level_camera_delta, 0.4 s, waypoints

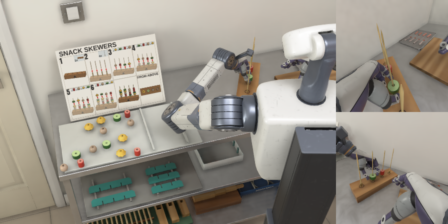R 497 1108 1365, -48 88 -2, -30 -14 94, 96, tips 15 -12 123, 21 106 124, 4 106 125, -13 107 122, -28 104 102. L 341 1174 1441, 49 86 -10, -21 1 -98, 24, tips 15 -20 124, 15 -75 125, 7 -44 67, -10 -41 59, -22 -41 54. Base. Camera 1261, -1 69 72, 100 1 0

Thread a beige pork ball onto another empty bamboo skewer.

R500500500 L495500502500499500502t500502500i500499500m499500508r500501503l501502505 B500500500
